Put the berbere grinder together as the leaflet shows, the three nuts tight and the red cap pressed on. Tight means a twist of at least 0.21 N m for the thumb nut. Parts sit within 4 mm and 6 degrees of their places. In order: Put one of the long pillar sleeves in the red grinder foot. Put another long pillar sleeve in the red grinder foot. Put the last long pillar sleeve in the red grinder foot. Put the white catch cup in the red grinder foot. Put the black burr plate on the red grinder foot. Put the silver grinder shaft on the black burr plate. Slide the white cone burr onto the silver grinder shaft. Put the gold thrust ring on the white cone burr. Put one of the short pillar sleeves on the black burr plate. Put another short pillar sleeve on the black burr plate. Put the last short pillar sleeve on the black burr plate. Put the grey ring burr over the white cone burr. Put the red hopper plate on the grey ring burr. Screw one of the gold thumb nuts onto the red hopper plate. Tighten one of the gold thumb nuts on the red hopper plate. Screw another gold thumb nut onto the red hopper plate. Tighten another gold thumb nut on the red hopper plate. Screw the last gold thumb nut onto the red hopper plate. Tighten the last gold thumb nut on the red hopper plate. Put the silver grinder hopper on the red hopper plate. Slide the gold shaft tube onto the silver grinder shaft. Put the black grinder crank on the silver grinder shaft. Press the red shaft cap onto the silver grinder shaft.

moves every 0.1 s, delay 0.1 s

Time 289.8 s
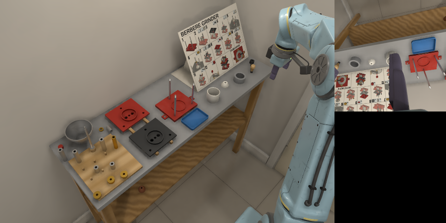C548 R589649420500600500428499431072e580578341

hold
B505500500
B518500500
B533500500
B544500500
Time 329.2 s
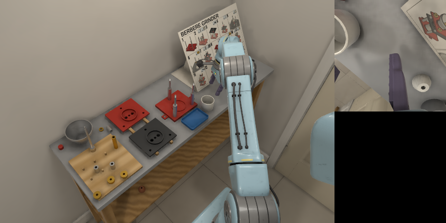C548 R552712481475596494476500597070e553634409

R490491484
R486494478
R485499476
R487504478
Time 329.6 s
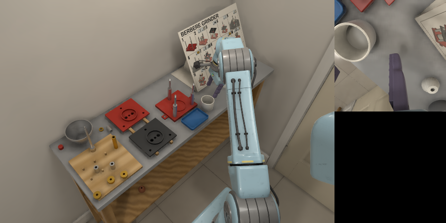C548 R547709474474596494476500597070e550625405

R492507486
R495508492
R498506497
R499502499
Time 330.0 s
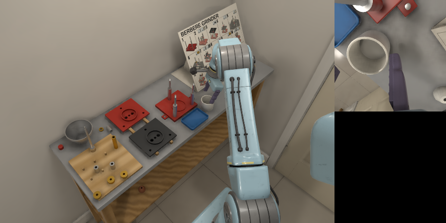C548 R544712468474596494476500597070e547619402

hold
hold
R501506500
R501511500
R500515500
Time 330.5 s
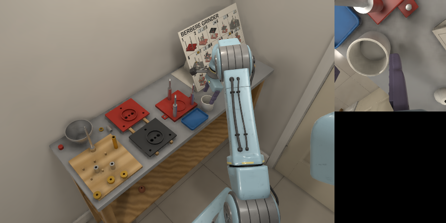C548 R544713468474596494476500597070e547620402

R500515500
R501513498
R501509497
hold
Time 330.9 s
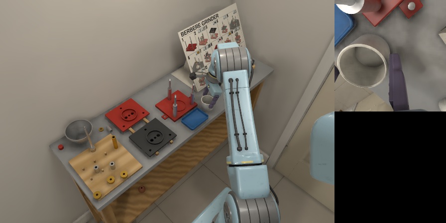C548 R544719468475596493476500597070e547623404

hold
hold
R500500500500500499460
R500500500500500499460
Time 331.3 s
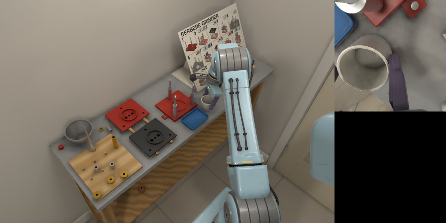C548 R544720467474596494476500597070e547623404

R500500500500500500460
R500500500500500500490
R500500500500500500490
R500500500500500500490
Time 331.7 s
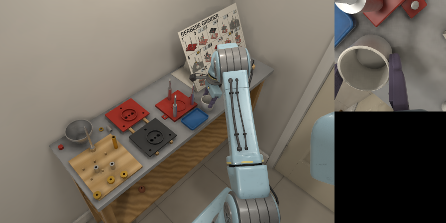C548 R544720467475597494476500597059e547623404

hold
hold
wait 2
R500491500
R500481500
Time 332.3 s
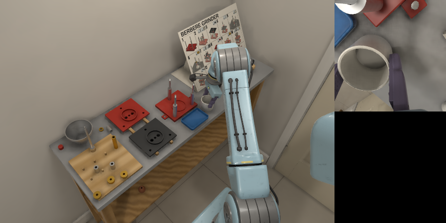C548 R544719467475597494476500597058e547622404

R499470498
R497464495
R492459489
R486458483
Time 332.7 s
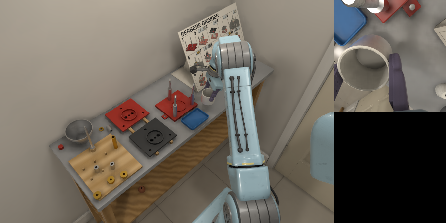C548 R543706466475597494476500597058e546616400

R480459481
R473464482
R464475489
R458488498
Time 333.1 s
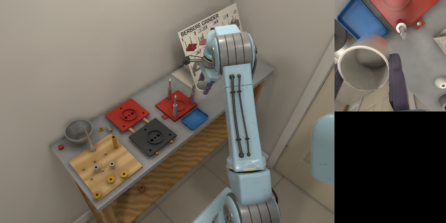C548 R533689458475597494476500597058e541603390

R458505509
R463521515
R471534517
R480540515
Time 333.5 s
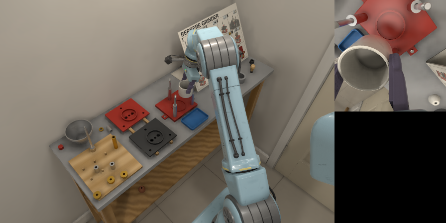C548 R516694462475597493476501597058e532606391

R489540511
R495537506500501500500
R498529503
R500520501
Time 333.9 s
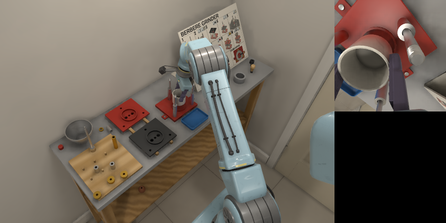C548 R511710466475597493477501597058e528618398

R501510500
hold
hold
R500501500
R500503500e504500501
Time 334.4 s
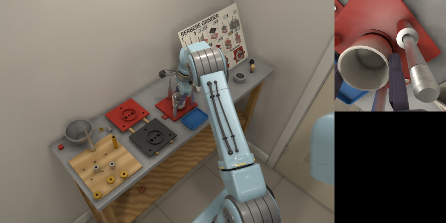C548 R511714466475597493477501597058e528621400

R500504500
R501504500
R499503500
R500502500
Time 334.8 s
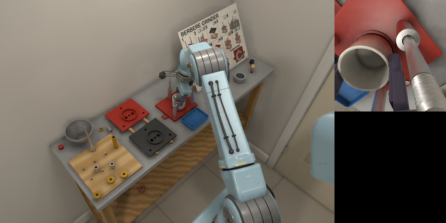C548 R511716466475597493477501597058e529622401

R500501500
hold
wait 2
R500500500500500500514
R500500500500500500507
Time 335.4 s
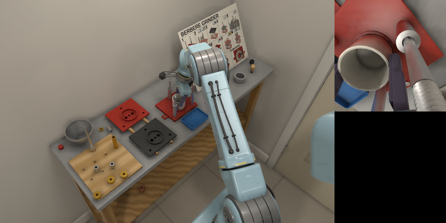C548 R511717466475597493477501597058e529622401

hold
hold
hold
hold
R500492501
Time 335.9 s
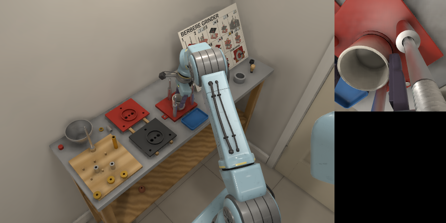C548 R511717466475597493477501597066e529622401

R499483502
R499472499
R499465494500499500500
R498459485501497500500
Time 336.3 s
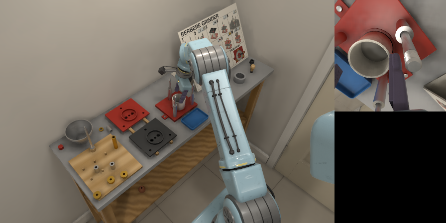C548 R511708466475597494477501597066e529619399

R496459476500495500500
R493465466499493500500
R489473459500491500500
R484483455500489500500
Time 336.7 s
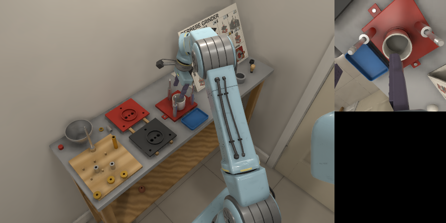C548 R509691454476597492468500595066e529604388

R481490452499488500460
R477500453499487500460
R474508456500486500460
R471518462500486500460
